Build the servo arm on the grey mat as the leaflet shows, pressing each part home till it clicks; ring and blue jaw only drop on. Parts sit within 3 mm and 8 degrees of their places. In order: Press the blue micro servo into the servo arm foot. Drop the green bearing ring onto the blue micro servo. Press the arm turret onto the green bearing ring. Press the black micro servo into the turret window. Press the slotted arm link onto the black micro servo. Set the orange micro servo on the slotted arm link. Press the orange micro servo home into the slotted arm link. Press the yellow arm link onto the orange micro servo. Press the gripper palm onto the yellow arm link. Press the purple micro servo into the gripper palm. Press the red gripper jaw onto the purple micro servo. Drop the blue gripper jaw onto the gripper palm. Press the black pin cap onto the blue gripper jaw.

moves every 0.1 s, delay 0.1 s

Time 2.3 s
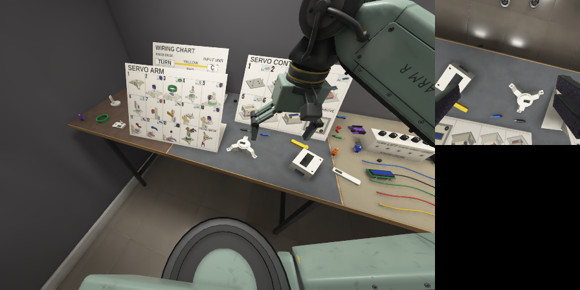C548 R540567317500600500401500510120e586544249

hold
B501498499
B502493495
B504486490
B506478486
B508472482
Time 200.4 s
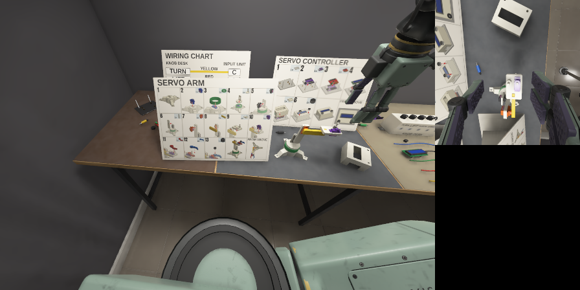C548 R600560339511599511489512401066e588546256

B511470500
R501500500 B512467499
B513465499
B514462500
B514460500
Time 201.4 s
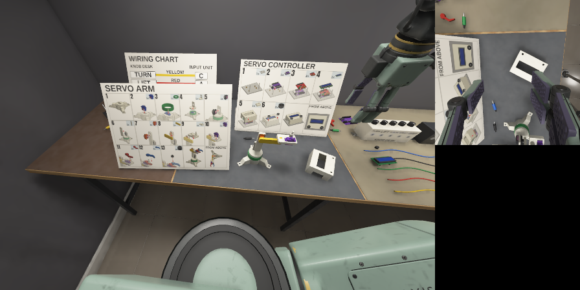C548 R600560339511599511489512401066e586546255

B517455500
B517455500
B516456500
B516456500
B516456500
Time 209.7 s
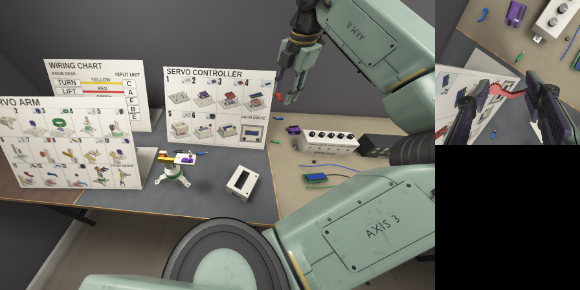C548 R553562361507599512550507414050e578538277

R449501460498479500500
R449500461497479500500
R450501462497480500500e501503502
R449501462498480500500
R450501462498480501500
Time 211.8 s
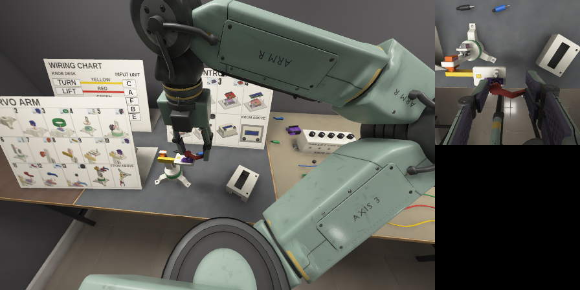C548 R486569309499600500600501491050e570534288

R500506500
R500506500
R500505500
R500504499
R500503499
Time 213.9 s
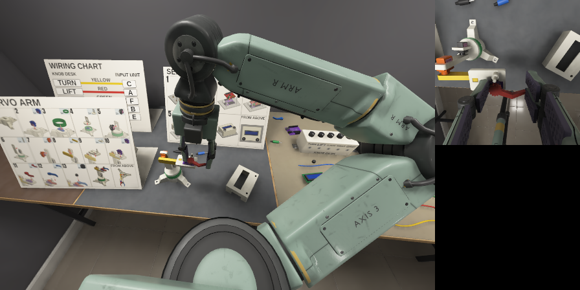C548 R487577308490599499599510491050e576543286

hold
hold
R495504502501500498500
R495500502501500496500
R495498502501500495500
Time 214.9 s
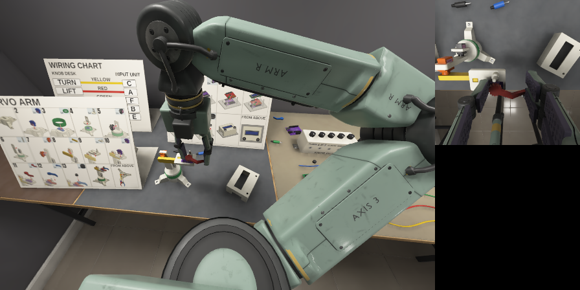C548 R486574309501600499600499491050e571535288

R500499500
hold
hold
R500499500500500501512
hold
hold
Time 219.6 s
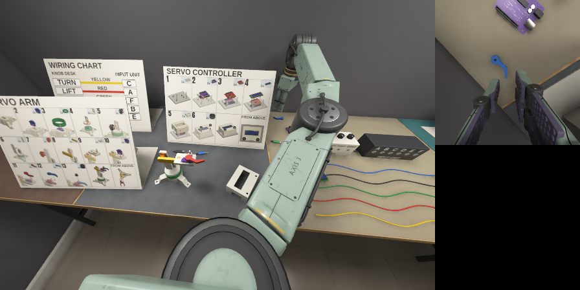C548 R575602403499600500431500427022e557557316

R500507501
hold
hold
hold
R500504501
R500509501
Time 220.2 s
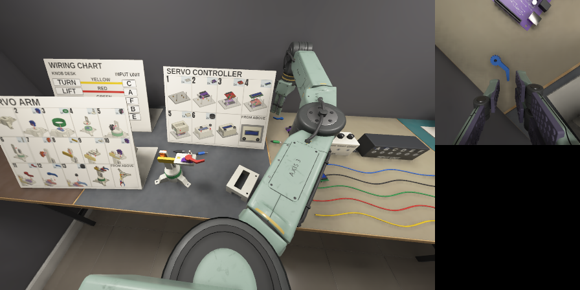C548 R575605404500600501430500428022e558559316

R500513500499499500500
R500514500
R499514501
R499513500
R500510500
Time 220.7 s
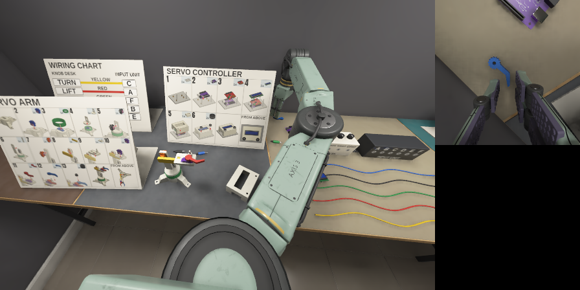C548 R575612405500600500431500428022e559562317

R500507500
R500505500
R500503500
hold
R500501500500500500478
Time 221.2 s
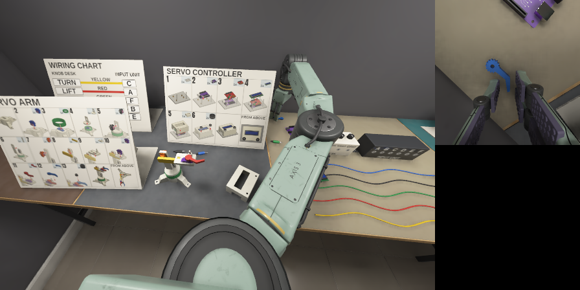C548 R575615404500600500431500428022e560564316

hold
R500500500
hold
hold
hold
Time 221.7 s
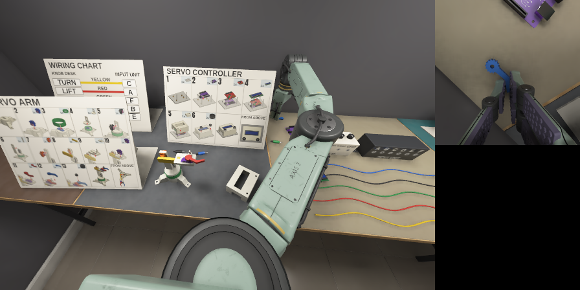C548 R575616404500600500431500428006e560564316

hold
hold
hold
hold
R500497500
R500493500
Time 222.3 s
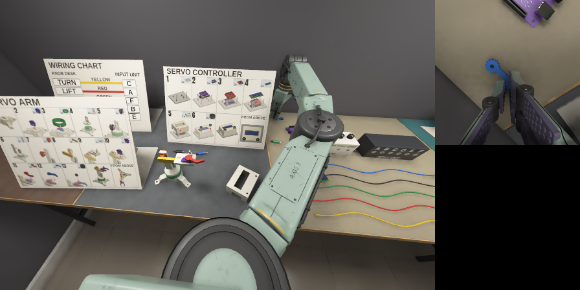C548 R575616404500600500431500428005e560564316

R500487499500499500500
R500480498500498500500
R499469495500493500500
R499461490500487500500
R499453485500480500500
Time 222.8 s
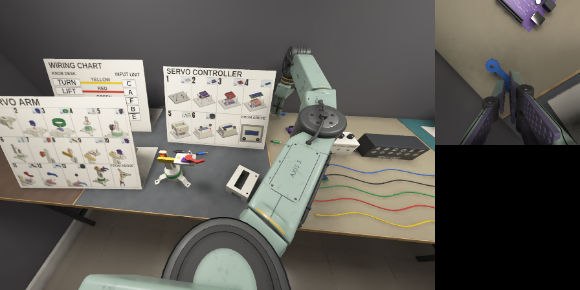C548 R575606403500600500434500424005e559560316

R499448480499474500500
R498445478499471500500
R498445478500471500500
R498445478504471497500
R497447477508470494500
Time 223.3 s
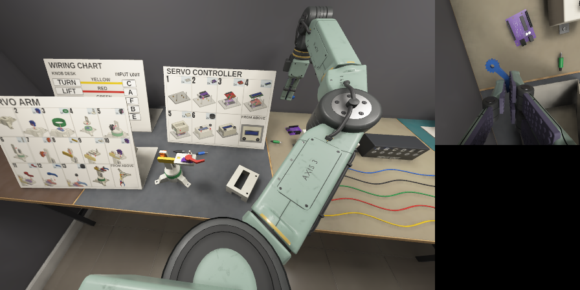C548 R574579393500600500475501403005e561546308

R490456473509470492500
R483465470508471492500
R474479465504471494500
R466490460500471496500
R461498457498470496500
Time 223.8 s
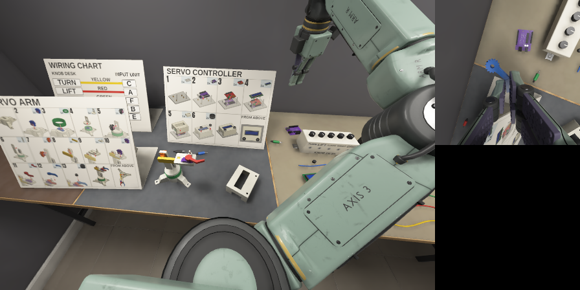C548 R567557378510598517531513406005e572534286

R459500456496471496500
R458501455496471497500
R458501455496471497500
R459501455496470497500
R459500456496471497500e507508491
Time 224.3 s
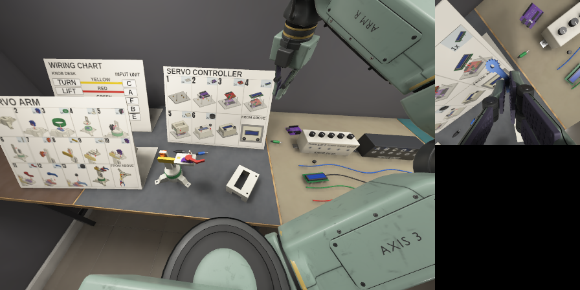C548 R545557354509598519577505436005e578534270

R458501455496471497500
R458501456497471498500
R457500455497470498500
R458500456497470498500
R458501455497470498500
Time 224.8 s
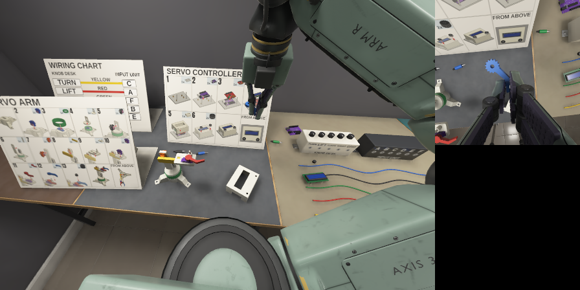C548 R523557330506598519599497485005e581537266

R458500455497470498500
R458500455498470499500
R457500456498470500500
R461501464498471500500
R466502474497470500500e487501535
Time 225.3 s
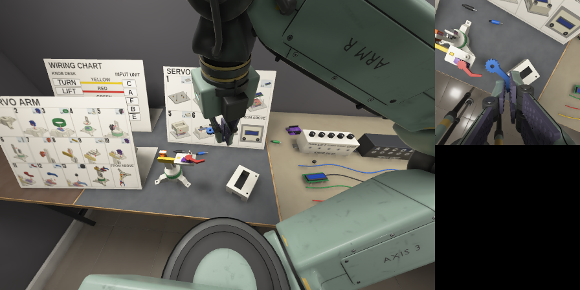C548 R501557306500598519591492540005e579537273

R475506495496470499500e485508542
R485509515495471497500e488509535
R494514528494475497500e492509523
R499518531494480497500e496507512
R501518523494488498500e499502503
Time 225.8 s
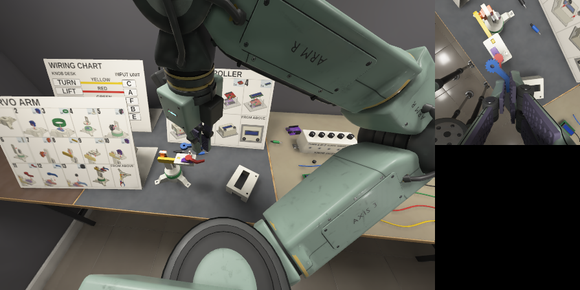C548 R490561306497599510558493581005e573539289

R501517513494494498500e500502502
R500513505496498499500e500503503
R500509502497500500500
R500504501
R500501500500500500500
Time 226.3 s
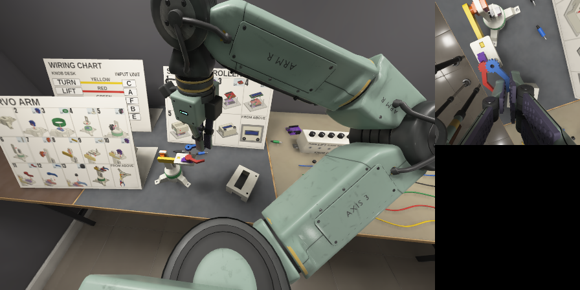C548 R490569313499600500548500588005e572541291

hold
hold
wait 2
R501501500500501500500
hold
R500502499
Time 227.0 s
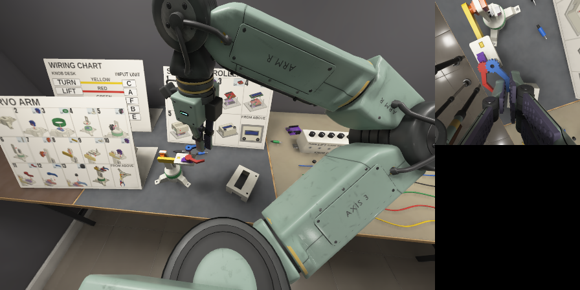C548 R491569313499600500548500588005e572541291

R500503499
R500505500
R500506500
R500506500
R500505500
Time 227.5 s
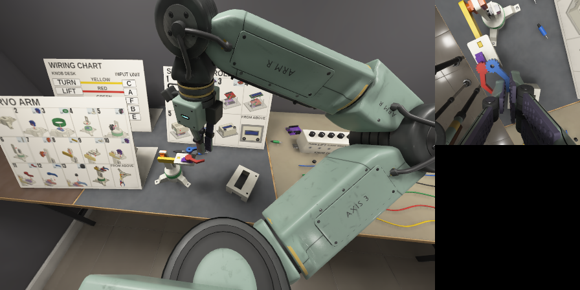C548 R491571313499600500549500587005e573542291

R500505500
R500504500
R500503500
R500502500
R500502500
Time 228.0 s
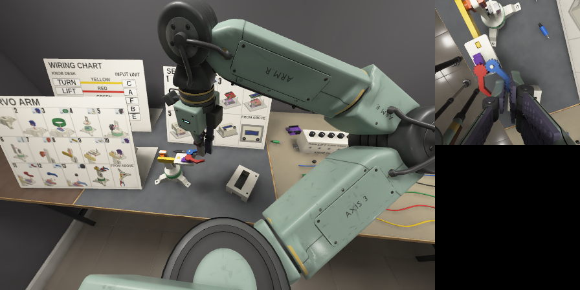C548 R491574313499600500549500587005e573543291

R500503500
R500500500
hold
hold
hold
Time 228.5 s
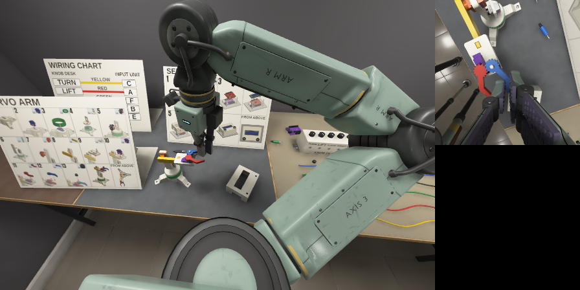C548 R491574313499600500549500587005e574543291

hold
hold
R500500500500500500510
R500500500500500500508
hold
hold
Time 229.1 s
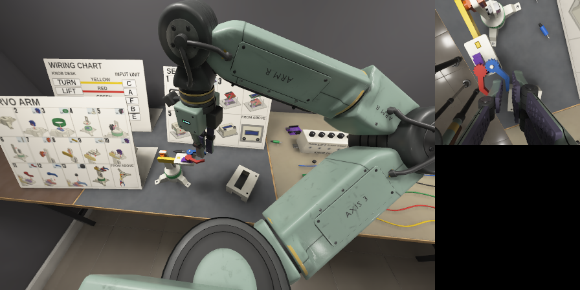C548 R491574313499600500549500587014e573543291

hold
R500498500
R500495500501500500500
R500490500503500500500
R500484500506500501500
R500478501508500501500
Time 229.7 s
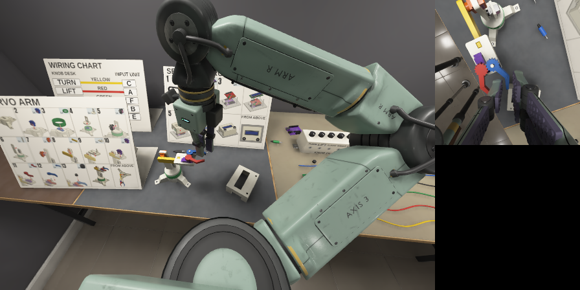C548 R491572313499600502549498587014e573542291

R500476501508500501514
R500479501507500501500
R500485500506500501500
R500492500
hold
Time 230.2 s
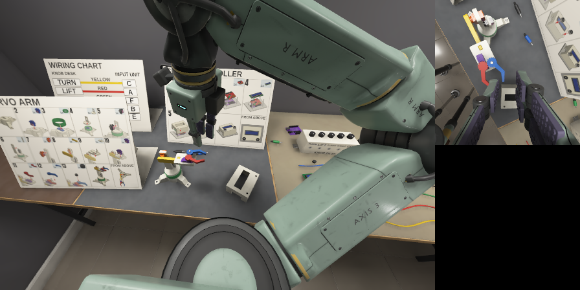C548 R491561313497599516549488586027e573538287

R500500501500500500500
R500500500
hold
B500498500
B500494500
B500487500
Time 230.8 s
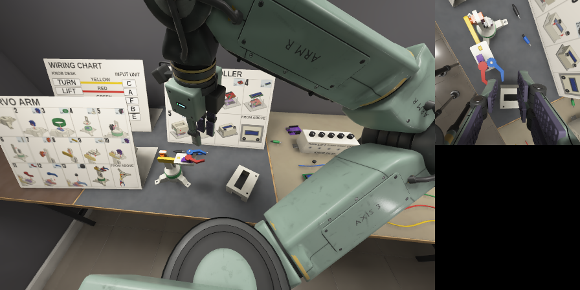C548 R491560313497599516549487586028e573538287

B501481500
B501476500
B501471500
B501467500
R501500500 B501464500
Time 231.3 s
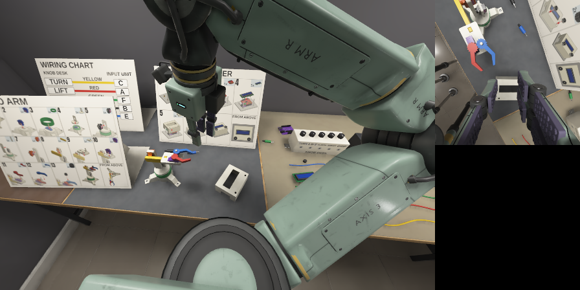C548 R491560313497599516549487586028e573538287

B501461500
B501459501
B501458501
B501458500
B501460500
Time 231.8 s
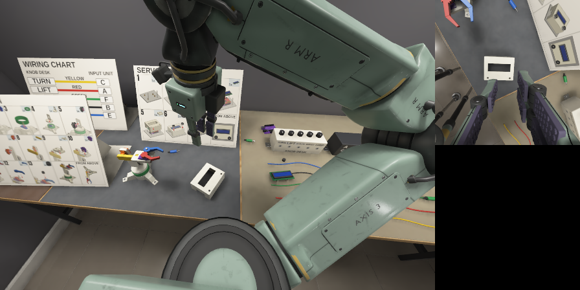C548 R491560313497599516549487586028e573538287

B501461500
B501464500
B501467500
B501470500
B500476500
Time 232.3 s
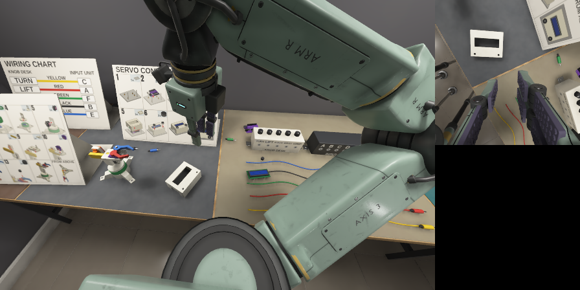C548 R491560313497599516549487586028e573538287

B500481500
B500487500
B501493500
hold
hold
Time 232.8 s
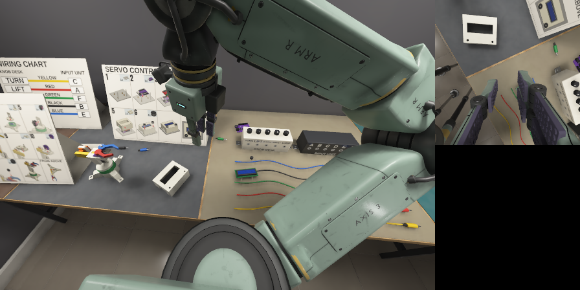C548 R491560313497599516549487586028e573538287

hold
hold
hold
R504503502499496499500
R509508505498490498500
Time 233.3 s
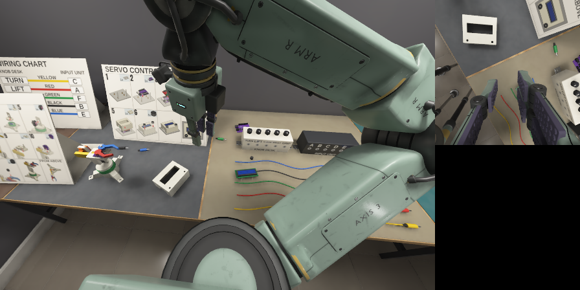C548 R491560313497599516548487587028e573538287

R516515509495481496500e508513498
R523521513493472495500e511508486
R530525517491464495500e514508480
R533528519491460497500e514509479
R536531520495457498500e513508475
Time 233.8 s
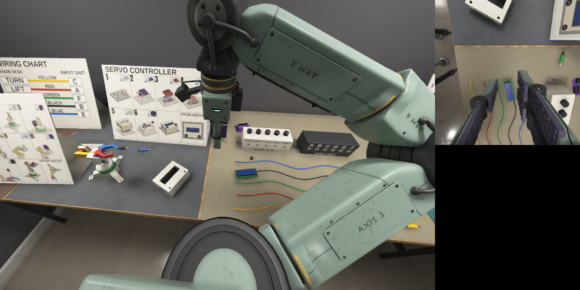C548 R502571320500600503501497600028e578544284

R535530520499458499500e513505472
R536531521501456499500e512507474
R536530521501457500500e510510479
R536531521501457500500e508510482
R535531521501458500500e508514487
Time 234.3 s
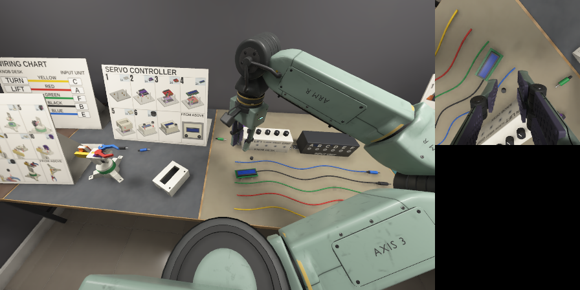C548 R522588331499600499430500571028e584549271

R530529518501463499500e506510490
R524527514501470499500e505512494
R516524510501480499500e504514498
R509520506501489499500
R503513503501495500500
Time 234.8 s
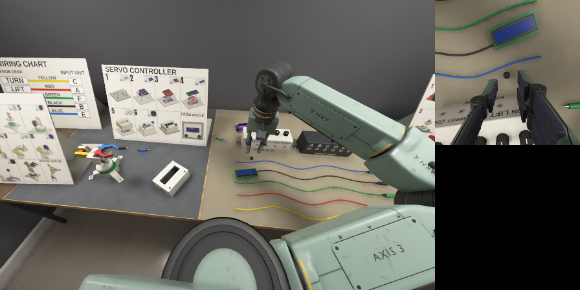C548 R535602338500600499403500525028e588556267

R501507500
R500504500
hold
hold
hold
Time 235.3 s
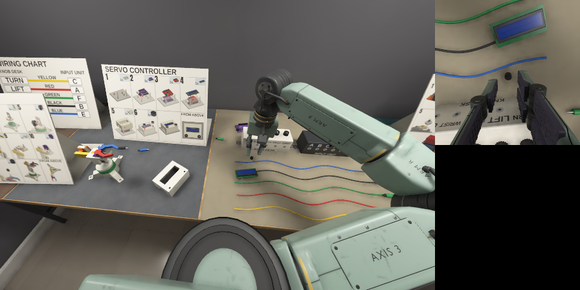C548 R535605339500600500402500522028e588559267

R500504500
R500508500500500499500
R500512500
R500513500
R500513500
R500511500
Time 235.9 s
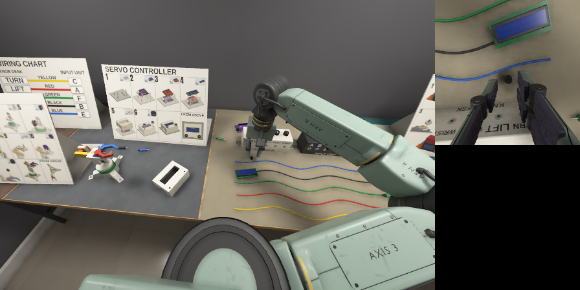C548 R535610339501600500402501522028e589561267

R500509501
R500507500
R500505500
R500503500
hold
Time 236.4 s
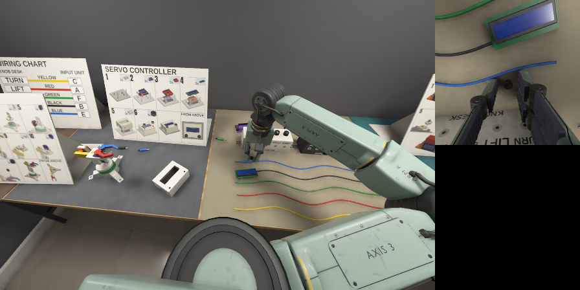C548 R535615339500600500402500522028e589563267

hold
R500500500500500500472
hold
hold
hold
